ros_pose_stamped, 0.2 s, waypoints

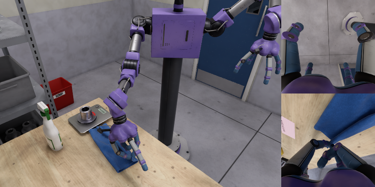R 851 -259 53, 28 21 -94, -60 80 1, 0, tips 0 -2 174, -25 0 113, 1 18 180, -140 0 160. L 444 406 299, 0 0 -100, 0 -100 0, 195, tips 0 110 179, 110 0 179, 0 -110 179, -110 0 179. Camera 1447 -177 816, -82 -4 -57, -5 100 0
right_pose: {position: {x: 0.8506, y: -0.2594, z: 0.0534}, orientation: {x: -0.309, y: 0.934, z: 0.059, w: 0.167}}
right_gripper: {position: 0.0002}
right_thumb: {thumb_x: 0.0000, thumb_y: -0.0020, thumb_z: 0.1737}
right_index: {index_x: -0.0253, index_y: 0.0000, index_z: 0.1130}
right_middle: {middle_x: 0.0010, middle_y: 0.0179, middle_z: 0.1798}
right_ring: {ring_x: -0.1404, ring_y: 0.0000, ring_z: 0.1605}
left_pose: {position: {x: 0.4440, y: 0.4056, z: 0.2994}, orientation: {x: 1.000, y: 0.000, z: 0.000, w: 0.000}}
left_gripper: {position: 0.1954}
left_thumb: {thumb_x: 0.0000, thumb_y: 0.1098, thumb_z: 0.1788}
left_index: {index_x: 0.1099, index_y: 0.0000, index_z: 0.1788}
left_middle: {middle_x: 0.0000, middle_y: -0.1099, middle_z: 0.1788}
left_ring: {ring_x: -0.1099, ring_y: 0.0000, ring_z: 0.1788}

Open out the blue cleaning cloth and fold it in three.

right_pose: {position: {x: 0.8612, y: -0.2747, z: 0.0367}, orientation: {x: -0.288, y: 0.935, z: 0.061, w: 0.196}}
right_gripper: {position: 0.0000}
right_thumb: {thumb_x: 0.0000, thumb_y: 0.0019, thumb_z: 0.1712}
right_index: {index_x: -0.0254, index_y: 0.0000, index_z: 0.1128}
right_middle: {middle_x: -0.0002, middle_y: 0.0071, middle_z: 0.1739}
left_pose: {position: {x: 0.4441, y: 0.4055, z: 0.2994}, orientation: {x: 1.000, y: 0.000, z: 0.000, w: 0.000}}
